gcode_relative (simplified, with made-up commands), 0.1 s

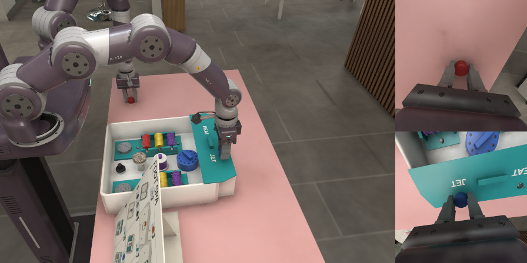R 558 -123 914, 0 0 -100, -2 100 0, 31. L 236 381 794, 0 0 -100, -100 -1 0, 31. Base. Camera 380 -839 1637, 10 75 -66, 99 -13 0

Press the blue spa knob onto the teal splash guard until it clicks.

T1 G91 G1 X0.0 Y0.4 Z-1.7 A0.0 B0.0 C0.0 S21.1
T2 G91 G1 X0.0 Y0.0 Z0.0 A0.0 B0.0 C0.0 S0.0
